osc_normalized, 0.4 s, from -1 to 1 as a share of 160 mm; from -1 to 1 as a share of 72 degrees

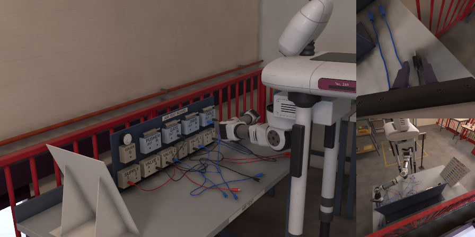R 769 -556 24, 58 -27 -77, -43 -90 0, 28. Base. Camera -361 1349 824, 61 -74 -29, -78 -62 -4

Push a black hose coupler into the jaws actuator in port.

[0.023, -0.009, -0.046, 0.002, -0.006, 0.001, 1.00, 0.000, 0.000, 0.000]
